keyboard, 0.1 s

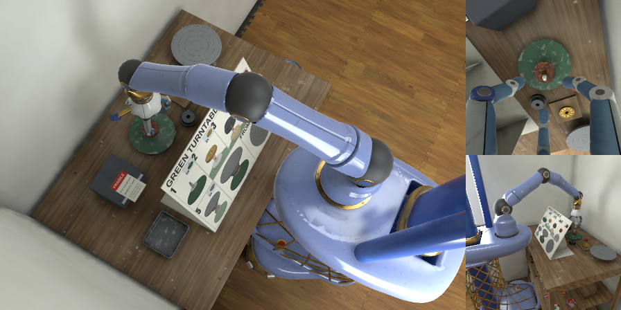R -196 1112 478, 1 100 0, -8 0 100, 70, tips 0 -43 147, 37 22 147, -37 22 147. Base. Camera 1231, 4 95 31, 100 -4 0

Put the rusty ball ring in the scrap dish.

> a3 s2 e1 x1
